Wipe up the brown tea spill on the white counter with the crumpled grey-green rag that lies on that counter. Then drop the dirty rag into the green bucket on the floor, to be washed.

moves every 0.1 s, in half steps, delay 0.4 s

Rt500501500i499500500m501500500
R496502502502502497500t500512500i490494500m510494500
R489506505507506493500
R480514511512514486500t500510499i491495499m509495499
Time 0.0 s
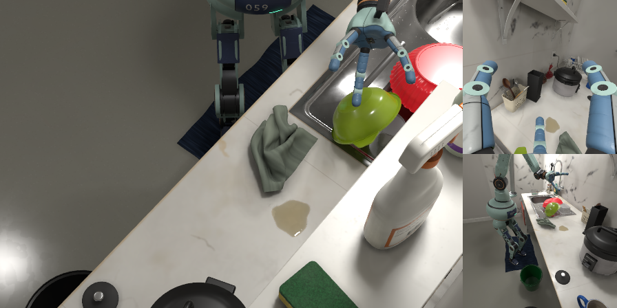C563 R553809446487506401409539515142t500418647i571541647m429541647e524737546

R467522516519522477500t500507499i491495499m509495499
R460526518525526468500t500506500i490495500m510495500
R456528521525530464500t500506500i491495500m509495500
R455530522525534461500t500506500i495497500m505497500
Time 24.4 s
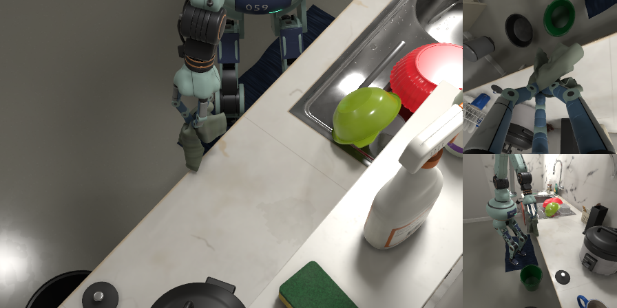C563 R467860456486594469598509483001t500494647i506507646m492506647e497741534

R447580548502514504500
R459590537503512502500
R468598531502508501500
R475602522
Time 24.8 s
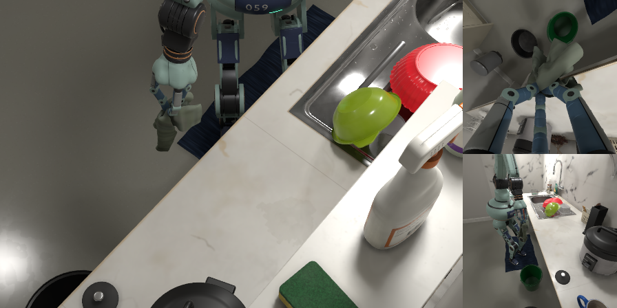C563 R453869469481594473595510471001t500494647i506507646m492506647e492742534

R482604515500502500500
R490604508
R497608505
R499606502499498502500
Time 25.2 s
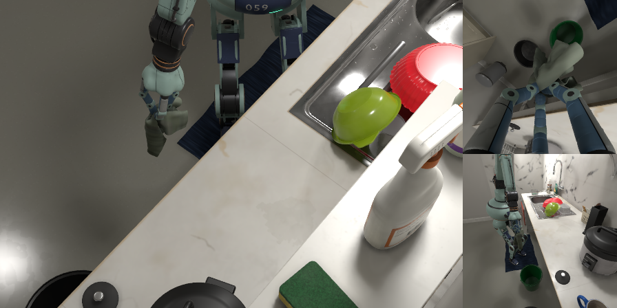C563 R445889477478595476593512464001t500494647i506507646m492506647e483751524

R503606500
R505606496500498500500
R506606495500496500500
R507606493497496500500
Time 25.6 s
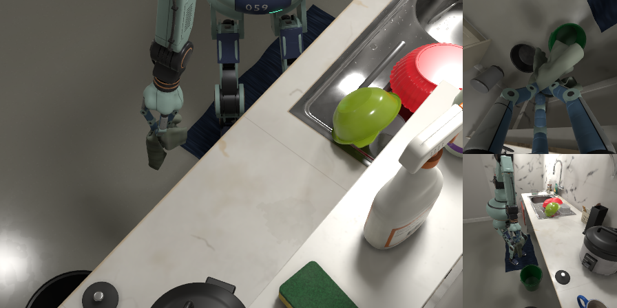C563 R443913478479595476593512464001t500494647i506507646m492506647e474768512

R510604492497496500500
R511604491500494500500
R514602488500494500500
R516604484498494499500
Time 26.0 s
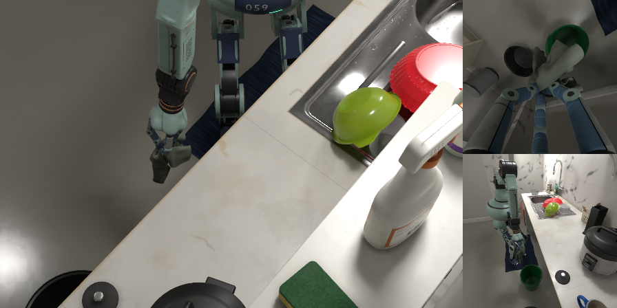C563 R444937477479595476593512466001t500494647i506507646m492505647e469790501

R520604482498494499500
R522602479497494500500
R522600479497492500500
R522600479498492499500
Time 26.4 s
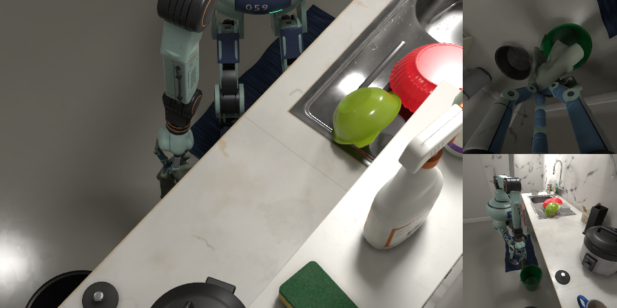C563 R447961474480595475595512470001t500494647i506507646m492505647e468812496

R521602481498494499500
R517604483498494499500
R516604484498494499500
R512596489
